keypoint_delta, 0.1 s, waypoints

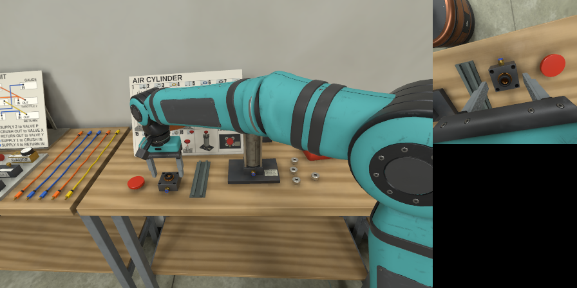R -194 483 583, 0 100 0, -100 0 8, 74. Base. Camera 539, -5 56 83, 100 9 0

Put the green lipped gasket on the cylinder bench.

R510413501495500501507501500 B500500500
